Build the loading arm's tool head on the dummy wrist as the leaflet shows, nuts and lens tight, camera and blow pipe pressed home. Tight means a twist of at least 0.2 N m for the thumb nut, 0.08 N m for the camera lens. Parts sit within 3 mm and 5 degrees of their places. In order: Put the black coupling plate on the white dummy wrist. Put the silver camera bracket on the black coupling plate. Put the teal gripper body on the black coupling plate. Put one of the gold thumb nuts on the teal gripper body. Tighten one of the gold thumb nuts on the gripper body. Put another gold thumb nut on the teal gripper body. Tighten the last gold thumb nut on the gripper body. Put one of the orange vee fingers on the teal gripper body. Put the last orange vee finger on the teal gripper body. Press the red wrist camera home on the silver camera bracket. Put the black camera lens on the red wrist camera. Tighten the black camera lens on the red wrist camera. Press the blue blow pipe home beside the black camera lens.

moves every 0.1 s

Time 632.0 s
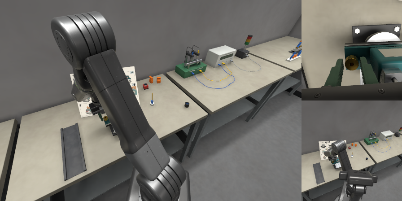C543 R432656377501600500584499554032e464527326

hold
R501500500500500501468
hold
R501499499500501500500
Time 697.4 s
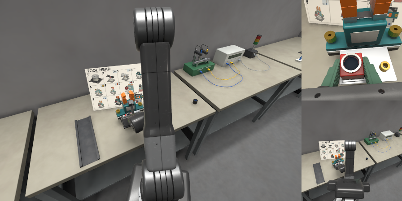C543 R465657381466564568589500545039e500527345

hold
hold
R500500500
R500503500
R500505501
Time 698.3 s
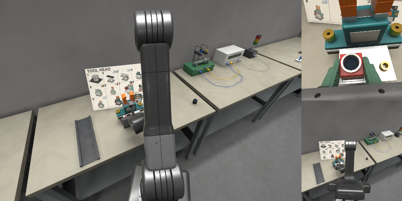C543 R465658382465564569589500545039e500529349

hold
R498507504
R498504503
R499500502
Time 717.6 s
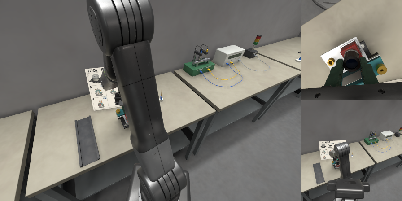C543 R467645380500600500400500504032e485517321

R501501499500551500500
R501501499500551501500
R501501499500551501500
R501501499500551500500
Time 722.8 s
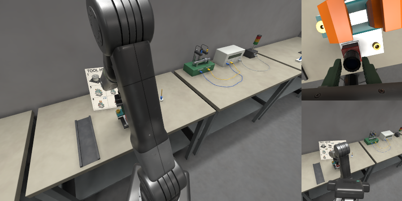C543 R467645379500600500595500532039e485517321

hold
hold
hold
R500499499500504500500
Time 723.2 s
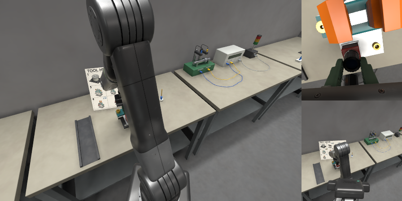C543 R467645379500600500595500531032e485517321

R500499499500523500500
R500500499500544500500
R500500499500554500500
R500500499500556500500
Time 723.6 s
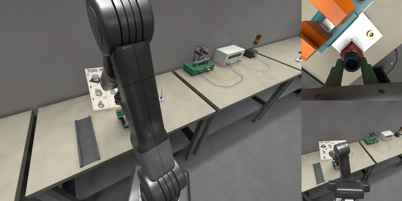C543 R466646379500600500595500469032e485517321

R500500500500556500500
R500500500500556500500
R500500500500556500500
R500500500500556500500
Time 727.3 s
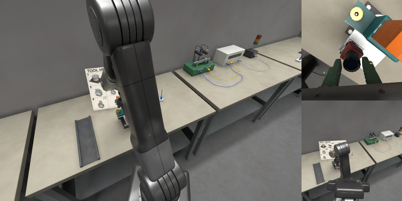C543 R467646379500600501525500597039e485517321

R501499499500444500500
R501500500500444500500
R501500500500444500500
R500500500500444500500
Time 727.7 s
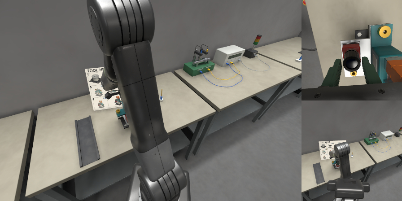C543 R467646380499600500446500584039e485517321

R500499500500443500500
R501499500500443500500
R501499499500444500500
R500500499501444500500
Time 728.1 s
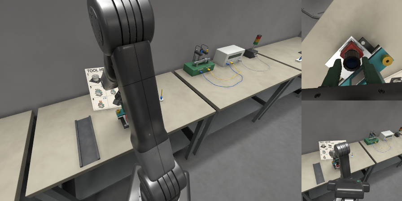C543 R467646380499600500401499516039e485517321

R500500500501444500500
R500499500500444499500
R500499499500444499500
R500500499500444500500
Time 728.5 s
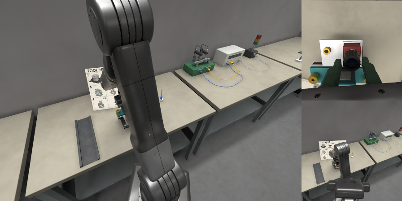C543 R466646380500600500422500438039e485517321

R501500499500444500500
R501499499500444500500
R501499498500443500500
R500499499500444500500
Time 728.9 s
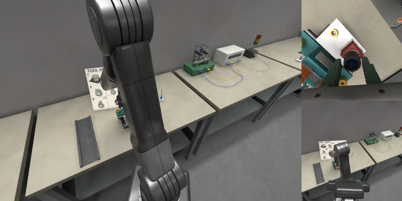C543 R466646380500600500493500400039e485517321

R500500499500444500500
R501500499500444500500
R501499499501444500500
R501499499501444500500
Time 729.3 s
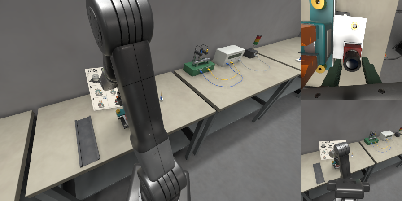C543 R466646380500600500569500428039e485517321

R501499498500444500500
R501500499500443500500
R501500499500443500500
R501500499500448500500
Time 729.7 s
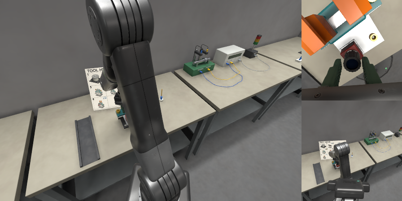C543 R466646379500600500600500503039e485517321

R501499499500467500500
hold
hold
R501500499500500500461
hold
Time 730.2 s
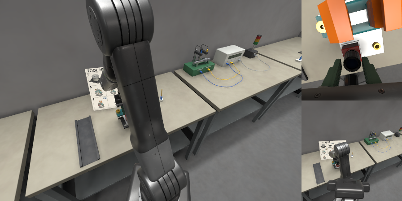C543 R467646379500600500595500532039e485517321

hold
hold
hold
hold
R500499500500504500500
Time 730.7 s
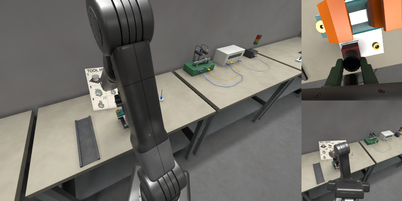C543 R467646379500600500595500532032e485517321

R500499500500523500500
R500499500501544500500
R500500500501554500500
R500500500500556500500
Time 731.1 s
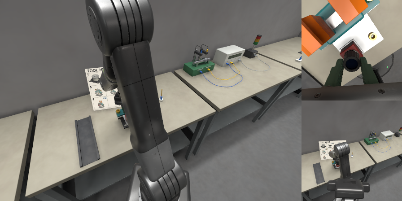C543 R466646379501600500598500479032e485517321

R500500500500556500500
R500500500500556500500
R500500500500556500500
R501500501500557500500
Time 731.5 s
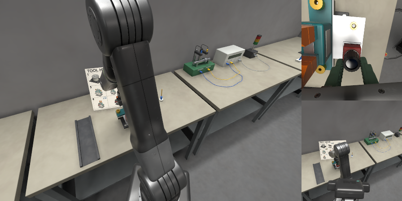C543 R466646379501600500550499414032e484517321

R501500501500557500500
R501500500501556500500
R501500500500556500500
R501500501500556500500
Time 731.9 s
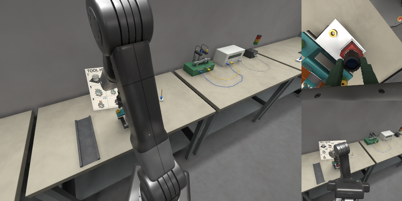C543 R466646380500600499470499405032e484518321

R501500500500556500500
R502500500500556500500
R502500500501556500500
R502500500501557500500
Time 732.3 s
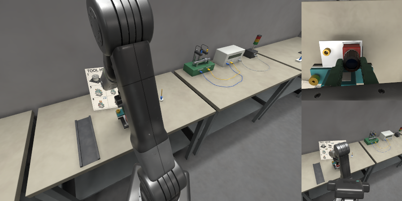C543 R467646380500600500409500458032e485517321

R502500500500557500500
R502500500500556500500
R502500499500556500500
R502500499500556500500
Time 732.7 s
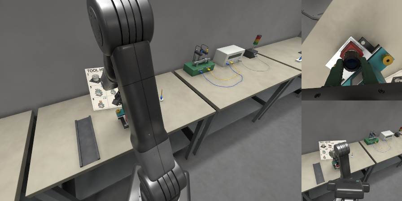C543 R467646380500600500408500539032e485517321

R501500499500556500500
R501500499500556500500
R501500499500556500500
R501499499500556500500
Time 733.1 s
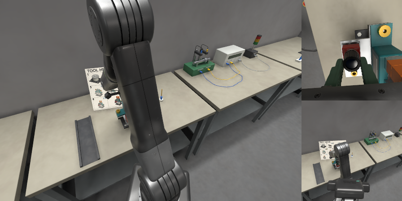C543 R467646380500600500467500594032e485517321

R501499499501556500500
R501499499501557500500
R501499499500557500500
R500499499500552500500
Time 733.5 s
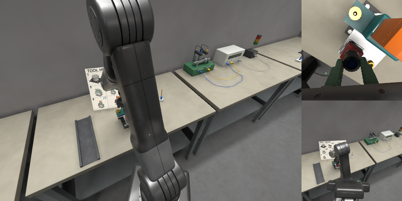C543 R467646379500600500548500588032e485517321

R500499499500533500500
hold
hold
hold
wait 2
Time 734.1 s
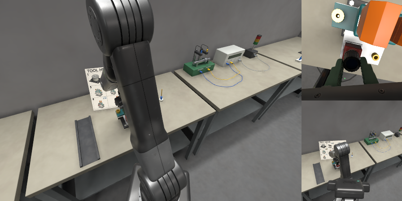C543 R467646379500600500571500571032e485517321

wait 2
R500499499501500500510
R500499499501500500507
hold
R500499499500500500500
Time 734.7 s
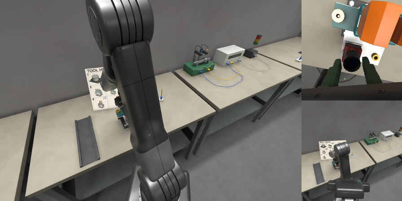C543 R466646379500600501571499571042e485517321

hold
hold
R501499500500488500500
R501499500500466500500
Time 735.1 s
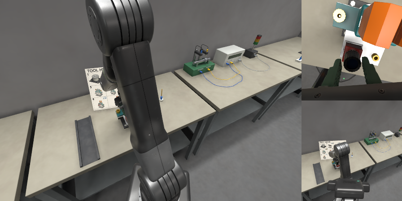C543 R466646379500600500566500575039e485517321

R502500500500450500500
R502500499500445500500
R501500499500444500500
R500499500500443500500
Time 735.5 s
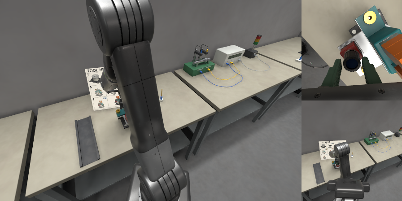C543 R467646379500600500495500600039e485517321

R501499500500443500500
R501499500500444500500
R501500500500444500500
R500500500500444500500
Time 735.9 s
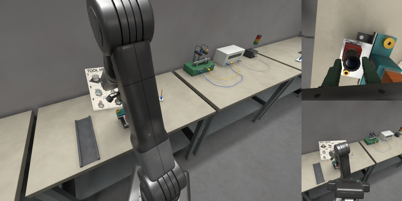C543 R467646380500600500422500563039e485517321

R500499500500444500500
R500499499500444500500
R501499499500444500500
R501500499500444500500
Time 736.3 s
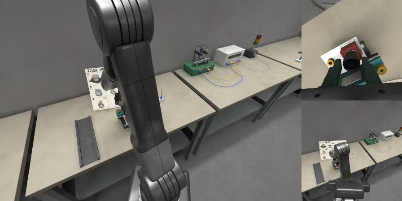C543 R466646380500600500401500485039e485517321

R500500500500444500500
R500500499500444500500
R500499499501443500500
R501499499501443500500
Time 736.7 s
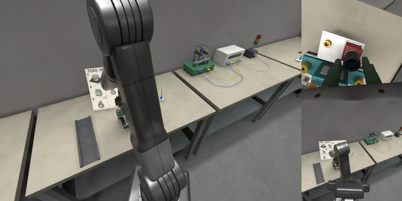C543 R466646380500600500445500417039e485517321

R501499499500444500500
R500500499500444499500
R500500499500444499500
R501499498500444500500
